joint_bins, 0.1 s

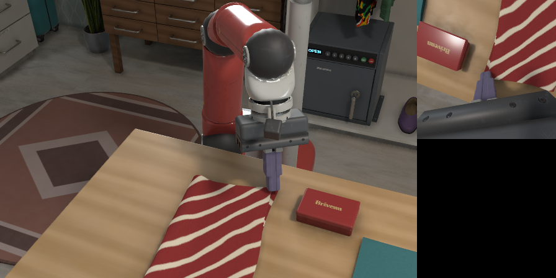R joints -22 7 12 69 -2 89 1, 453 255 901, 22 14 -97, 54 -84 0, 0. Torso joints 188. Camera 1106 435 1520, -72 -33 -61, -39 92 -3

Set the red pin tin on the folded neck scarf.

127 133 128 115 126 135 130 0 128
